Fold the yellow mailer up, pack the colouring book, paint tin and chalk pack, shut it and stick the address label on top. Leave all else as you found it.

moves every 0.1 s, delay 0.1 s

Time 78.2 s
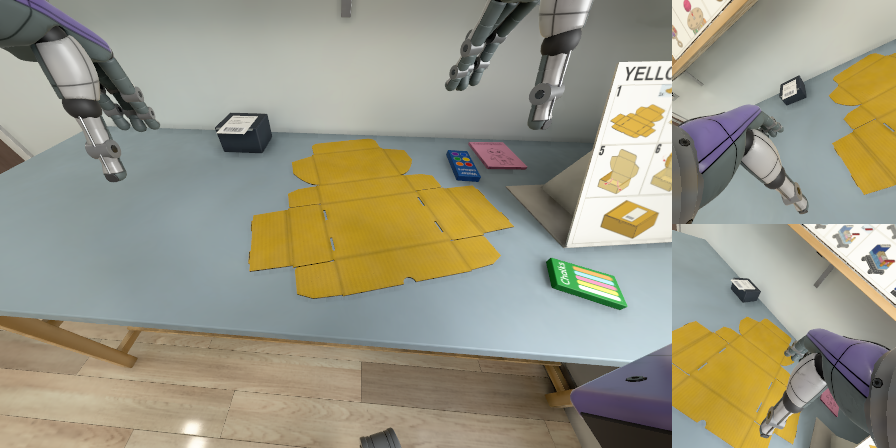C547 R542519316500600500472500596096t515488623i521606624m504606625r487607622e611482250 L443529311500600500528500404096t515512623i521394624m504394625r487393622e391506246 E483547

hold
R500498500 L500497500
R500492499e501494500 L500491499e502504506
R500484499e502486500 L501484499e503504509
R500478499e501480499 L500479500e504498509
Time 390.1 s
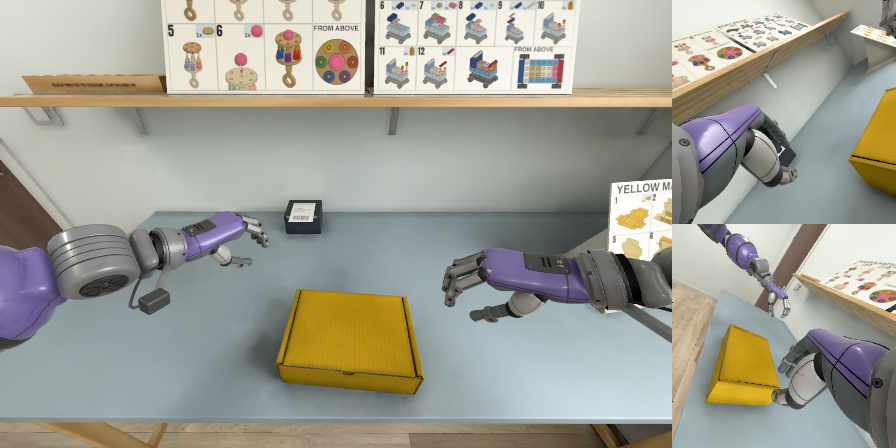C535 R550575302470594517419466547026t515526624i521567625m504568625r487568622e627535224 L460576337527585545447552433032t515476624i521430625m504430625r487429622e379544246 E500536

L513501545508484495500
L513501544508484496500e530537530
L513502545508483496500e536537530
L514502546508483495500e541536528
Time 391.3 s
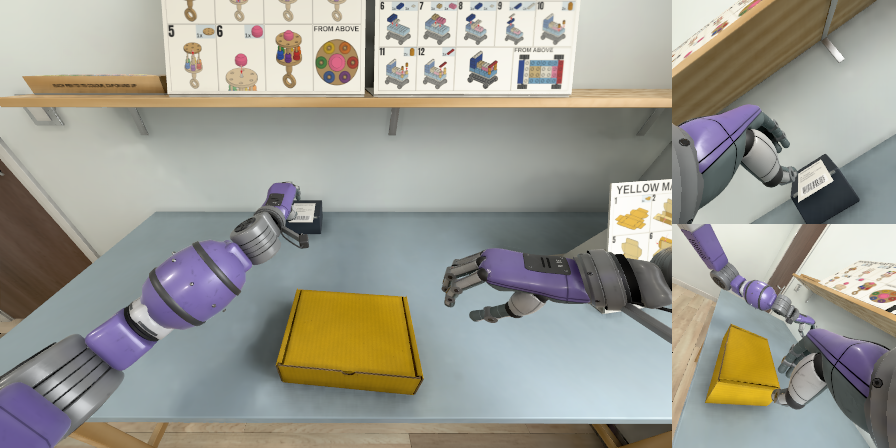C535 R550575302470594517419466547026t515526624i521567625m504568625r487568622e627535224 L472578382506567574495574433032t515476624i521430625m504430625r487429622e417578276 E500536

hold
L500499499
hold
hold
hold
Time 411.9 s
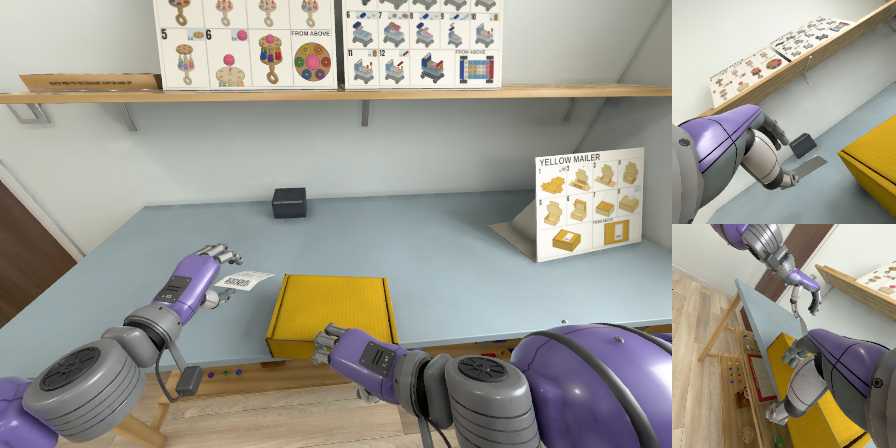C536 R502603289477595523420468551071t515504624i521589625m504590625r485593621e607554268 L450583324511571570488571430042t515482624i521425625m504425625r488424622e380564228 E500536

Rr505491502
hold
hold
hold
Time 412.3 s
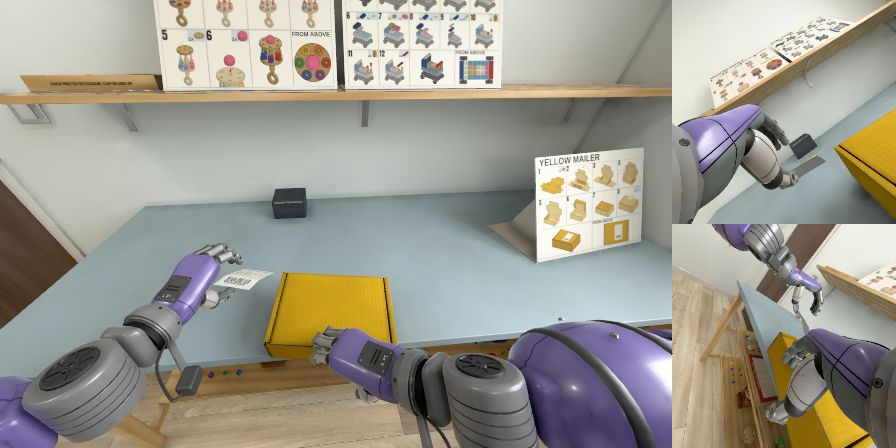C535 R502603289477595522419469550070t515504624i521589625m504589625r490589622e607553269 L450583324511571570488571430041t515481624i521425625m504425625r488424622e380564229 E500536

hold
Rt500507500i500494500m500494500r499495499
Rt500512500i500489500m500489500r498491499
Rt500513500i500488500m500488500r498490499 Lt500501501
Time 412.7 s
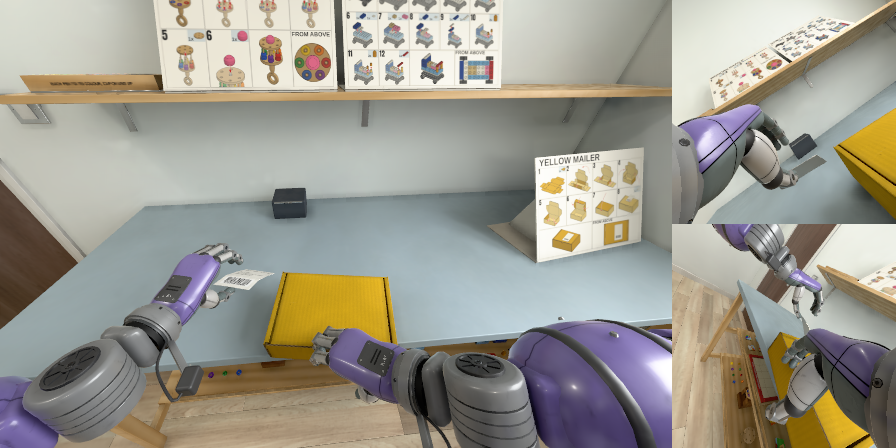C535 R501603289477595522419469550067t515506624i521588625m504588625r490588622e607553269 L450583324511571570488571430041t515481624i521425625m504425625r488424622e380564229 E500536

Rt500511500i500488500m500488500r499488500
Rt500501500i500499500m499500500r499487500 Lt501500500
Rt501508499i500495499m500498499r499484501 Lt501500500
Rt502521495i499488497m500494498
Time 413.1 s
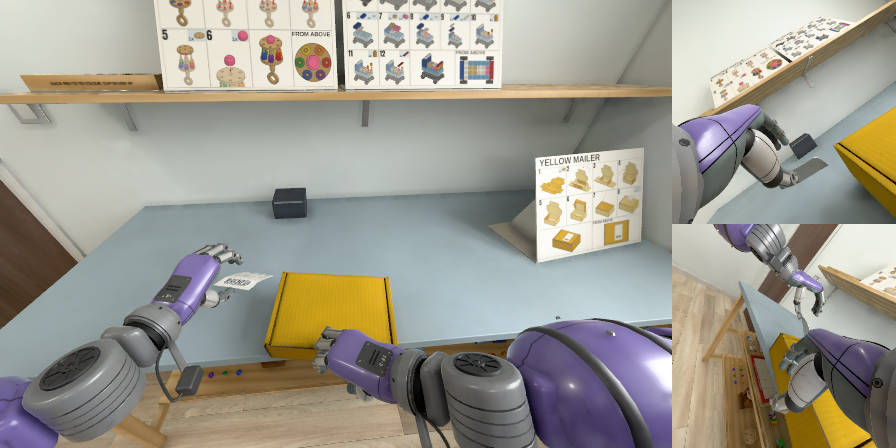C535 R501603289477595521419469549040t515519624i521574626m504574625r488586621e607553269 L450583324511571570488571430042t515482625i521425625m504425625r488424622e380564229 E500536

Rt503533490i499480495m500489497
Rt503529490i499482496m500489498
Rt501516494i500489497m500491499r499487499
Rt497476508i501512504m500505503r499489499
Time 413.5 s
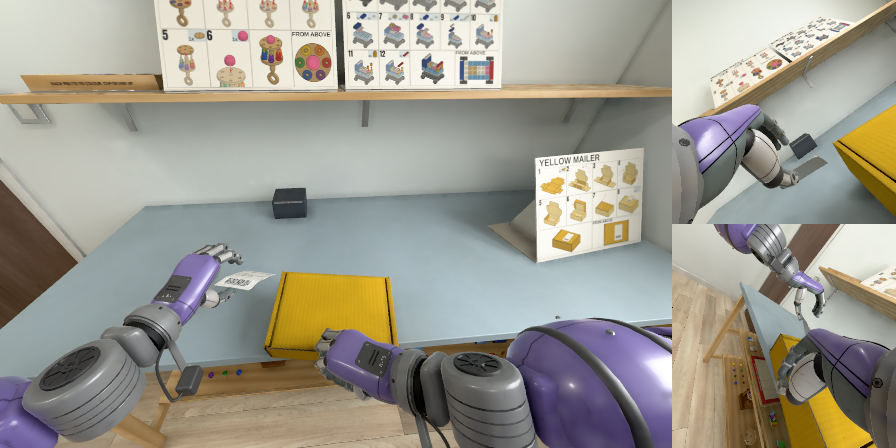C535 R501603289477595521418469549000t518548616i520558622m504565622r488583622e607553269 L450583324511571570488571430042t515482625i521425625m504425625r488424622e381564229 E500536

Rr499487499 Lt500499499
Rr499486499
R504507503r499484499
Ri500501500r499483498
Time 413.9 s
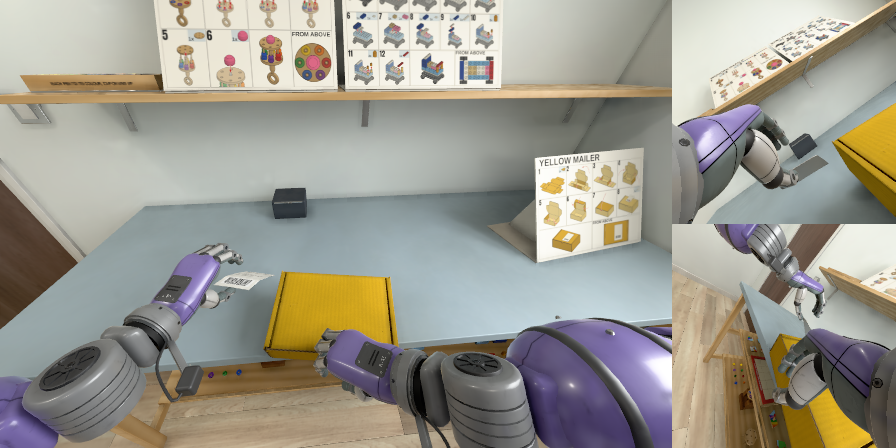C535 R501603289477595521418469549028t515526624i521569625m504570625r489580622e607553269 L450583324511571570488571430041t515481624i521425625m504425625r488424622e381564229 E500536

Rr499482498
Rr499484498
hold
Rr499496500
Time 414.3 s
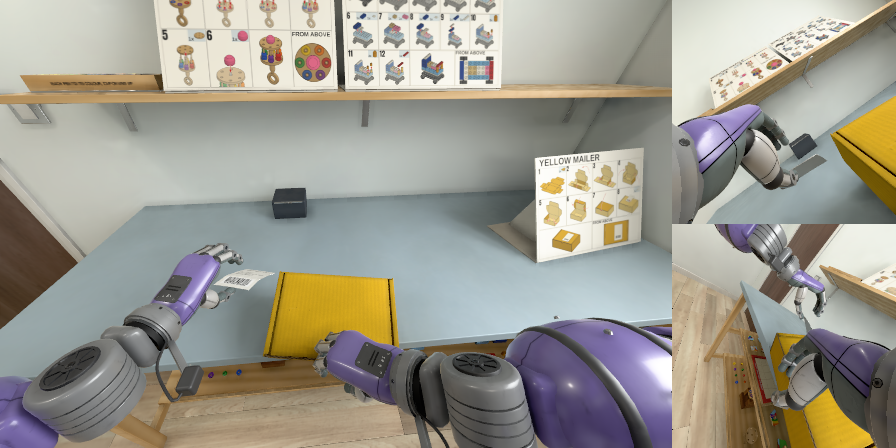C535 R501603288477595520418470549031t514524624i521570625m504570625r488563620e607553269 L450583324511571570488571430041t515481624i521425625m504425625r488424622e380564229 E500536

Rr499499501
Rr499501501 Lt499501501
Rr499503502
Rr499505502
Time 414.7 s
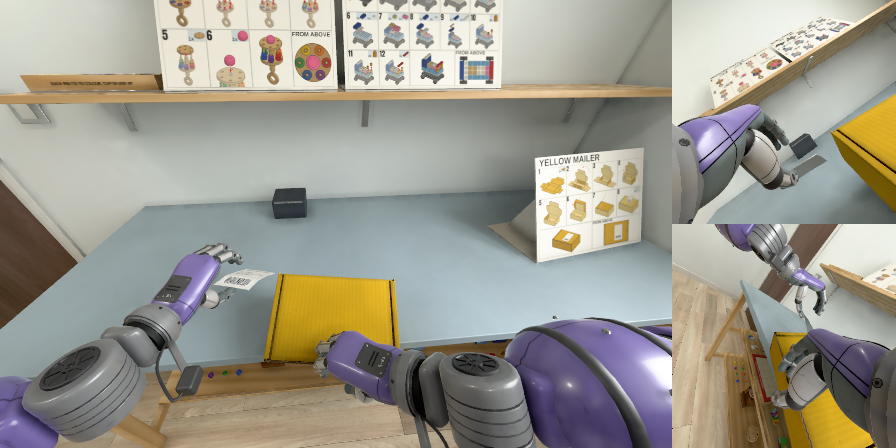C535 R501604288478595520418471550030t514524624i521570625m504569625r487559619e607553270 L450583324511571570488571430042t515481624i521425625m504425625r488424622e380564229 E500536

Rr499507503
Rm499502501r499509503
Rr499511504
Rr500513504
